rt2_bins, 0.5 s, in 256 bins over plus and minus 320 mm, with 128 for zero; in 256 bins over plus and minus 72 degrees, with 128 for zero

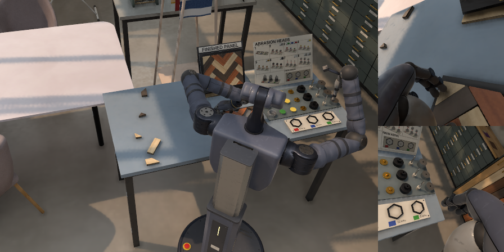R 572 -254 361, 0 0 -100, 100 0 0, 96, tips 15 -12 123, 21 106 124, 4 106 125, -13 107 122, -28 104 102. L 451 267 43, 0 0 -100, 0 -100 0, 47, tips 15 -15 124, 24 -78 126, 6 -78 125, -10 -40 64, -22 -40 58. Base. Camera -1034 -210 1530, 63 29 -72, 47 -88 5

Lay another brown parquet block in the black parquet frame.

0 128 128 128 128 128 128 0 128 128 128 128 128 128 128 128 128 128 128 128 128 128 128 126 148 134 128 128 138 128 128 128 128 128 128 128 128 128 128 128 128 128 128 128 128 128 128 128
